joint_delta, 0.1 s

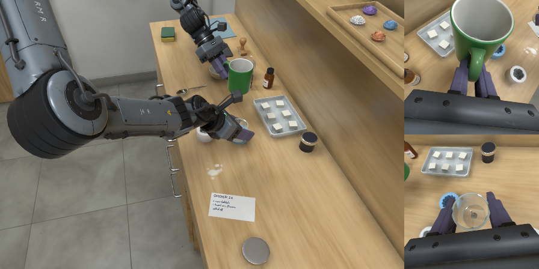R joints 33 53 -90 100 11 -23 -120, 464 -178 897, 65 39 -65, 52 -86 0, 53. L joints 33 46 -88 103 5 -26 -127, 432 78 907, 56 -50 -66, -67 -74 0, 18. Torso joints 596. Base. Camera 356 -794 1522, -1 69 -72, 100 1 -1

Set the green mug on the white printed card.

R502505501500497503501482 L500494501497503501499482 B505488495
